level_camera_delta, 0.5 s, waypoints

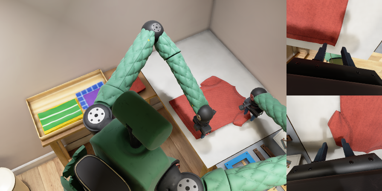R 569 1557 931, -1 100 0, -53 0 85, 44. L 269 1555 823, 0 100 0, 46 0 -89, 44. Base. Camera 1620, -3 82 57, 100 4 0

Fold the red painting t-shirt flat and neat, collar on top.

R500547502509500505500 L499549497504500502500 B500500500
